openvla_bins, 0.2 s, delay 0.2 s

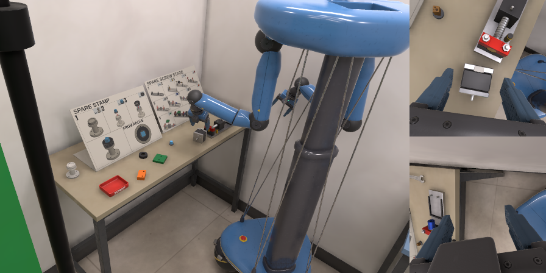R 433 -159 1813, -35 53 77, 79 60 -5, 84. L -23 -61 1672, 11 56 82, 91 28 -31, 75. Base. Camera 1782, 8 -85 -53

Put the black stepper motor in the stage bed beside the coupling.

128 128 128 128 128 128 227 128 129 129 128 130 129 203 128 128 128
